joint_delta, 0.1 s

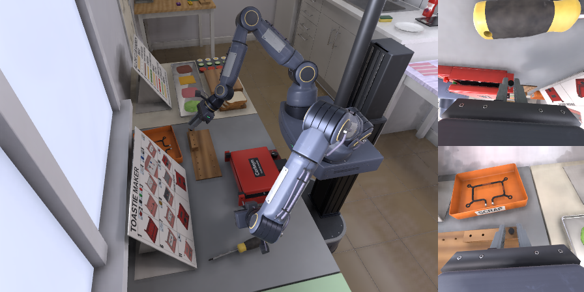R joints 7 46 13 109 45 -31 -61, 594 -168 882, 71 0 -71, 1 -100 0, 24. L joints 21 47 -23 79 37 78 36, 470 336 880, 0 -71 -70, 100 1 0, 12. Torso joints 524. Base. Camera 662 840 1691, -14 -71 -69, -98 20 -1

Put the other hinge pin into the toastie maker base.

R507515503496483493510500 L500500500500500500500488 B500500500
